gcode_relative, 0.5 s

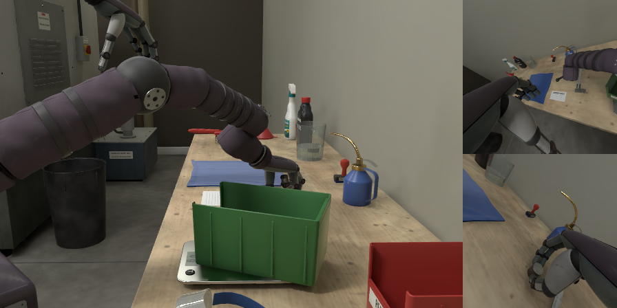R 843 -252 22, 24 -9 -97, 91 -31 26, 20, tips 15 24 139, 24 59 140, 6 60 140, -9 37 58, -23 35 52. L 485 -65 387, 0 0 -100, -100 0 0, 114, tips 15 24 137, 21 -109 141, 4 -109 141, -13 -110 136, -28 -111 118. Camera -44 -901 411, 70 68 -23, 69 -72 0

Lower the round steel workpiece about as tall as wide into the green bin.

T1 G91 G1 X-0.6 Y0.1 Z44.1 A0.0 B0.0 C0.0 S6.0
